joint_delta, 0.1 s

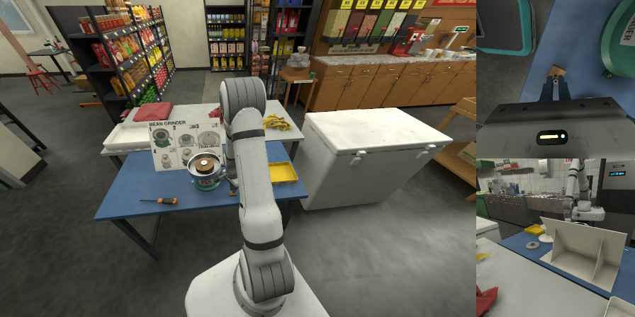R joints 16 35 125 0 20 64, 468 -118 839, 0 0 -100, 98 17 0, 10. Torso joints 521. Camera -4 110 1558, 64 -35 -68, -48 -88 0

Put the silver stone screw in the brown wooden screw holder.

R501506500500494499498
